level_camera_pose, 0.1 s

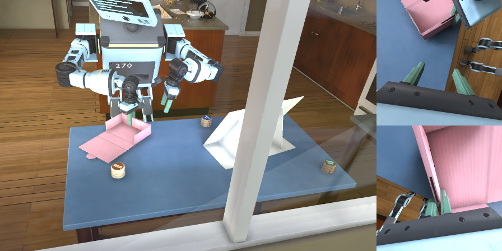R -219 857 1364, 0 100 0, -54 0 -84, 8. L -55 762 1383, -26 96 -7, -25 0 97, 70. Base. Camera 882, 4 53 85, 100 -8 0
R445714591500600500446500416008 L486691596474596493475500597070 B500500500

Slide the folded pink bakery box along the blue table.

R445714589500600500437500423006
